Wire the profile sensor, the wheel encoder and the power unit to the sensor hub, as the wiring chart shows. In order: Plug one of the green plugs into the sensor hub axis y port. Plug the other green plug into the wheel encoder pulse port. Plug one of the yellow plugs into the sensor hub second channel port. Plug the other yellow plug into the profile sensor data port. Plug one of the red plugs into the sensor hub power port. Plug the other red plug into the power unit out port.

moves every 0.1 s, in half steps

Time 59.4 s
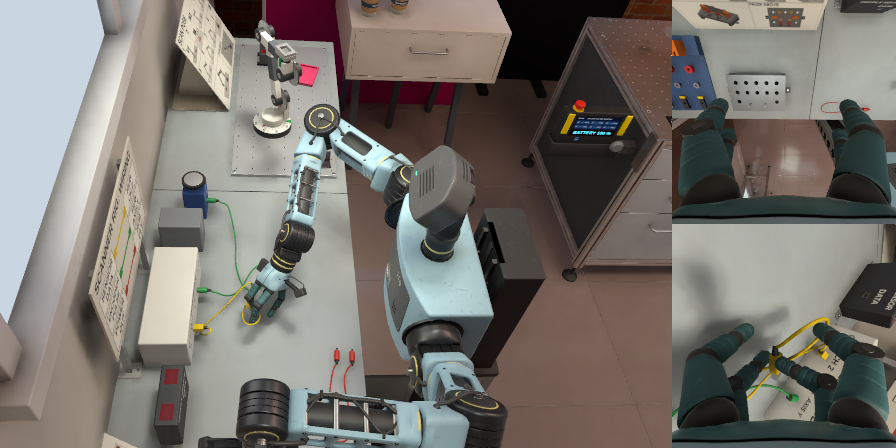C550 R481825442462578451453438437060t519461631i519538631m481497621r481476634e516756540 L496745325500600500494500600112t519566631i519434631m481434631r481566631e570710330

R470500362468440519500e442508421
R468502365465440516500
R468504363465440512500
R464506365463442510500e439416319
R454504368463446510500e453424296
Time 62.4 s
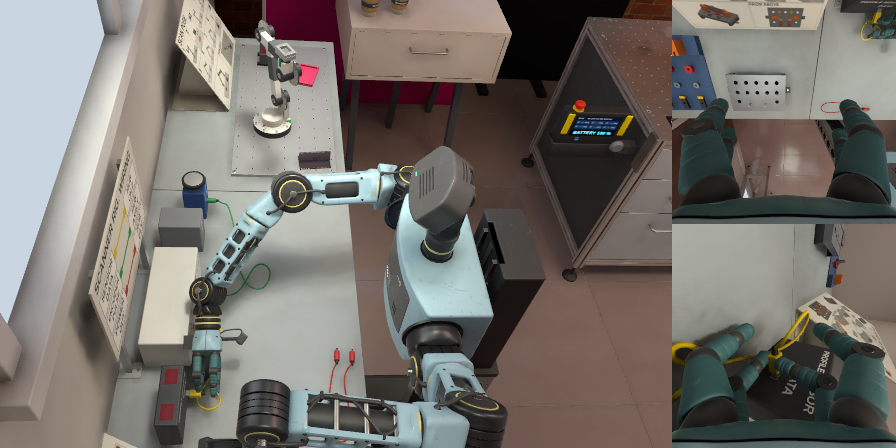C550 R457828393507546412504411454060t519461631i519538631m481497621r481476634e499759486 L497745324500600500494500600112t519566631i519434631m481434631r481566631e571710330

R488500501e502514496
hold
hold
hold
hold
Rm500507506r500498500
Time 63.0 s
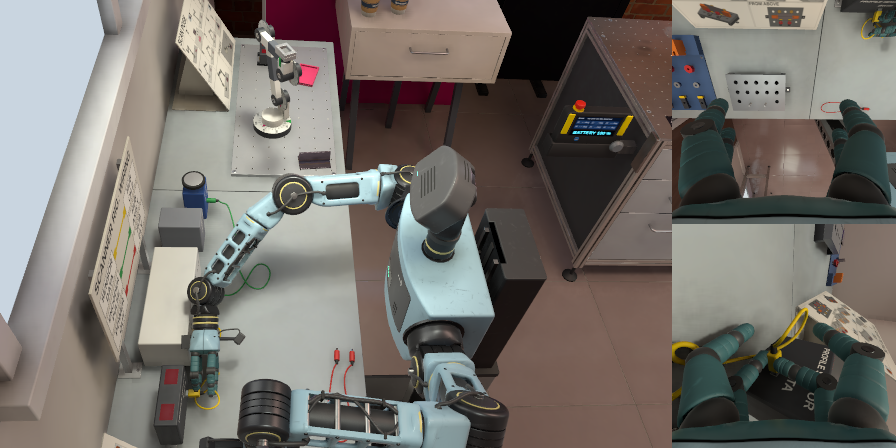C550 R457828393507546412504411454060t519461631i519538631m481496620r481476634e499760486 L497745324500600500494500600112t519566631i519434631m481434631r481566631e570710330

Rm500517508r500496500
Rm500517508r500496500
Rm500518507
Rm500517504r500499498
Rm500516503
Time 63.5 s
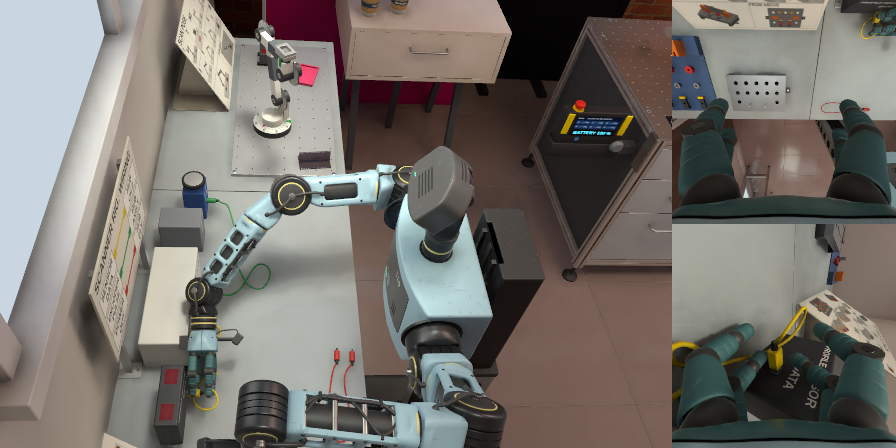C550 R456828393507546412504411454060t519461631i519538631m481517630r481472634e499760486 L496746324500600500494500600112t519566631i519434631m481434631r481566631e571710330

Rm500512501r500500497
hold
Rm500503500
hold
hold
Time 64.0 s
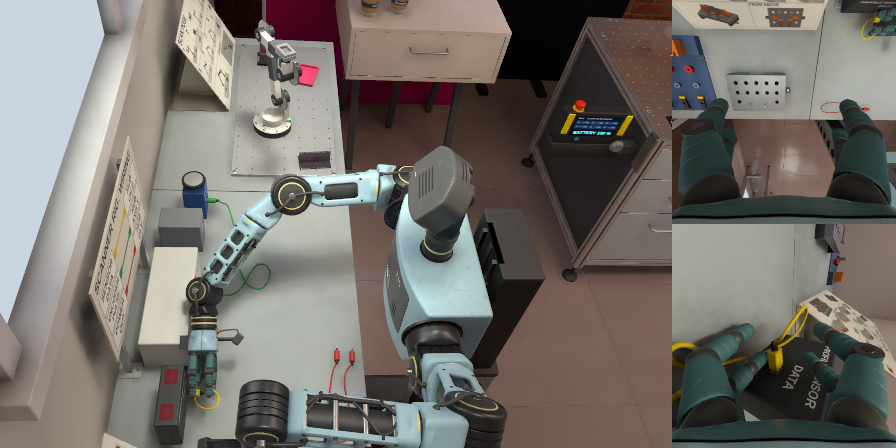C550 R456828393507546412504411454060t519461631i519538631m481528631r481472631e499760486 L496746324500600500494500600112t519566631i519434631m481434631r481566631e571710330

R506500503512498501500
R512502503528498501500e504466478
R520504502552496501500e513436448
R526506501570496501500e525424425
R526504501572496501500e526440419
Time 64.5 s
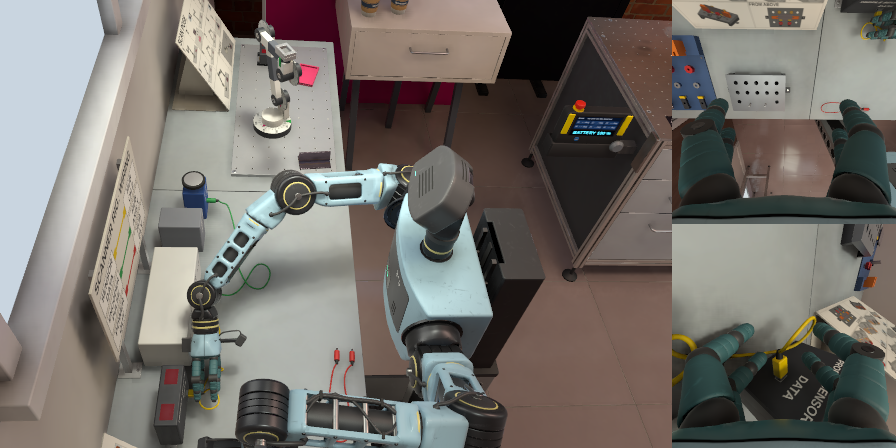C550 R459830394509568427505427432060t519461631i519538631m481528631r481472631e501752480 L496745324500600500494500600112t519566631i519434631m481434631r481566631e571710330

R521504504562498500500e525464429
R511502505540500500500
hold
hold
hold
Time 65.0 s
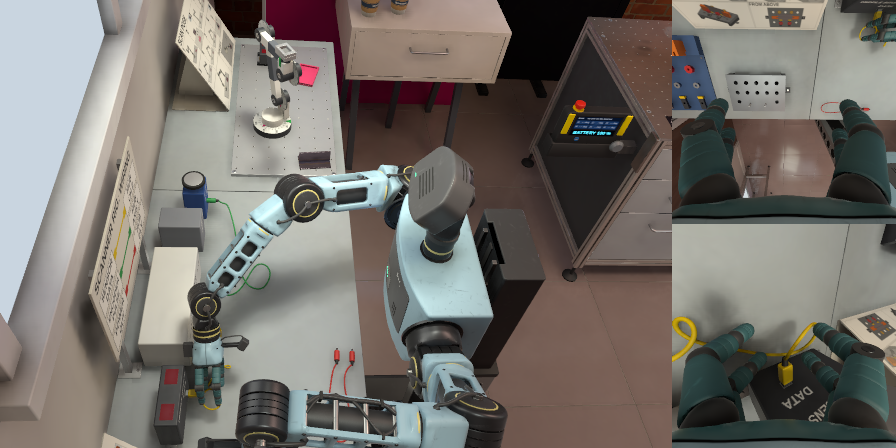C550 R460830394509583444506444418060t519461631i519538631m481528631r481472631e504747471 L496746324500600500494500600112t519566631i519434631m481434631r481566631e570710330

hold
hold
Rm500489501r500511501
Rm500481495r500519495
Rm500481495r500519495
Rm500482493r500518493
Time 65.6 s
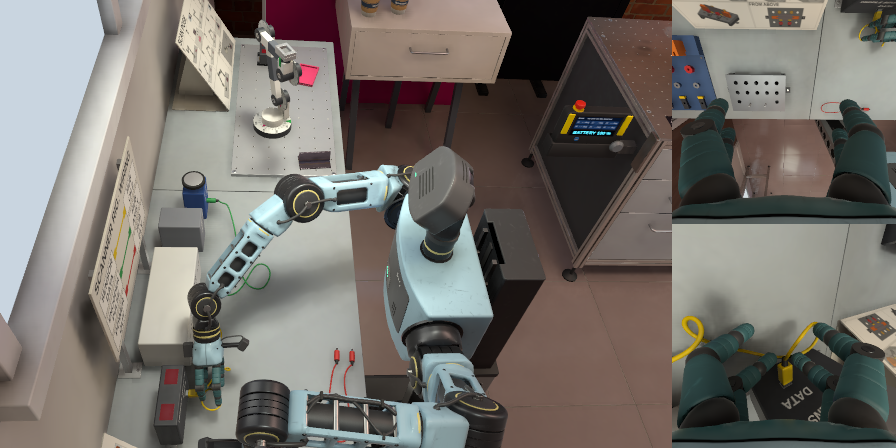C550 R460830394509583445506444417060t519461631i519538631m481514628r481487629e504747471 L496746324500600500494500600112t519566631i519434631m481434631r481566631e571710330

Rm500483492r500517492
Rm500483491r500517491
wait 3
R500498502
R496496500500502500500
R490496499e498516498
R484496500e494526499
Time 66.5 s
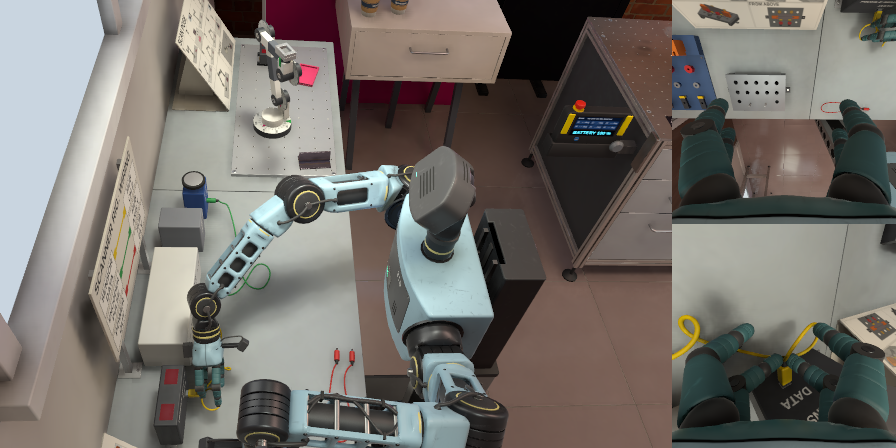C550 R460830394509583445505444417060t519461631i519538631m481509627r481491627e504748471 L497745324500600500494500600112t519566631i519434631m481434631r481566631e571710330

R482498500e494528501
R480498502e494526501
R480498502
hold
hold
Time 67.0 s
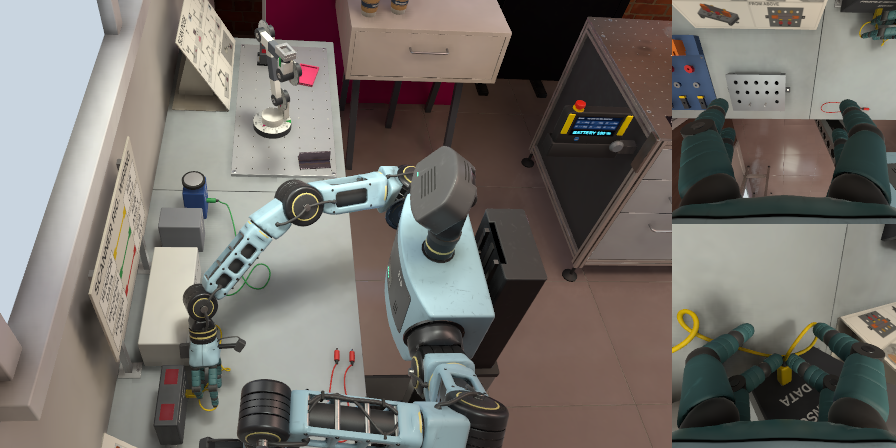C550 R459830393510583445505444417060t519461631i519538631m481509627r481491627e503751471 L497745324500600500494500600112t519566631i519434631m481434631r481566631e570710330

hold
R490498503
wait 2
R494498505
R498498504
R502498504
R504498504e499494510
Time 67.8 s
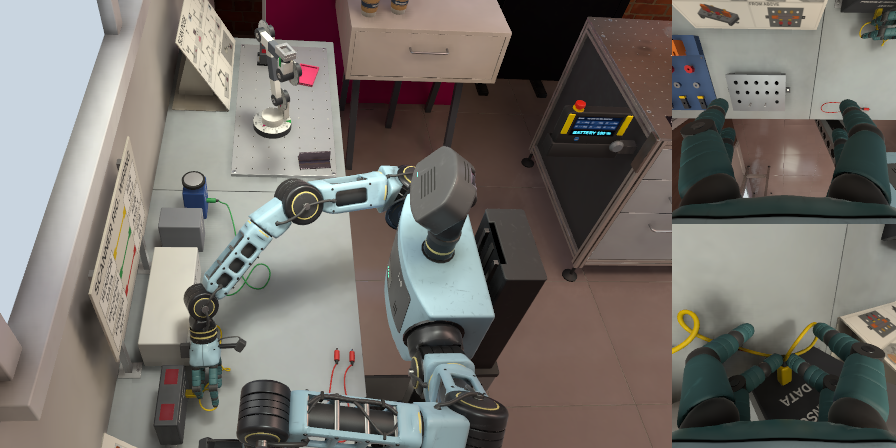C550 R459830393509583445505444417060t519461631i519538631m481509627r481491627e503751472 L497746324500600500494500600112t519566631i519434631m481434631r481566631e570710330

R504498504e497500508
Re497504506
hold
hold
hold
